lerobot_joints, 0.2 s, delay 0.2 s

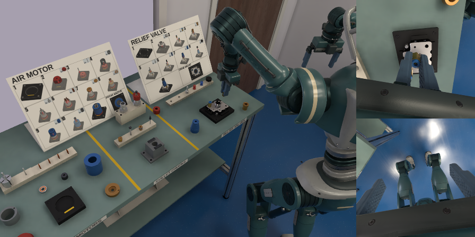R joints 98 20 -76 110 -77 103 -88, 351 -27 242, 0 0 -100, 0 -100 0, 110. L joints -28 134 1 121 -65 46 139, 363 348 101, 0 0 -100, -96 -29 0, 13. Torso joints 406. Base. Camera -625 709 920, 71 -12 -70, -11 -99 5
{"right_j1.pos": 98.2, "right_j2.pos": 20.3, "right_j3.pos": -76.0, "right_j4.pos": 110.2, "right_j5.pos": -76.6, "right_j6.pos": 102.9, "right_j7.pos": -87.7, "right_grip.pos": 100, "left_j1.pos": -27.6, "left_j2.pos": 134.0, "left_j3.pos": 1.4, "left_j4.pos": 120.9, "left_j5.pos": -65.2, "left_j6.pos": 45.7, "left_j7.pos": 139.4, "left_grip.pos": 12, "t1.pos": 405.9, "forward.pos": 0.0, "left.pos": 0.0, "turn_left.pos": 0.0}

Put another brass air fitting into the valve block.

{"right_j1.pos": 98.3, "right_j2.pos": 20.3, "right_j3.pos": -76.0, "right_j4.pos": 110.1, "right_j5.pos": -76.6, "right_j6.pos": 102.9, "right_j7.pos": -87.6, "right_grip.pos": 100, "left_j1.pos": -29.9, "left_j2.pos": 135.2, "left_j3.pos": -0.4, "left_j4.pos": 125.3, "left_j5.pos": -70.3, "left_j6.pos": 40.2, "left_j7.pos": 151.6, "left_grip.pos": 8, "t1.pos": 405.6, "forward.pos": -0.1, "left.pos": 0.2, "turn_left.pos": 0.0}
